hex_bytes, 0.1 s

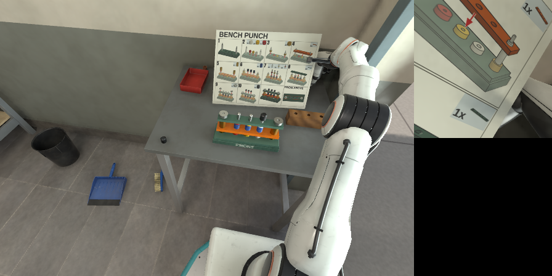R 518 565 835, 4 98 18, 20 -19 96, 28, tips 21 42 176, 34 92 178, 9 90 178, -14 57 94, -30 55 85. Base. Camera 597, 0 78 63, 100 0 0

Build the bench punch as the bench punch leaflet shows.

7FF806809800800800D8680080D8008007F38008007D67FC800800800800800800800800800
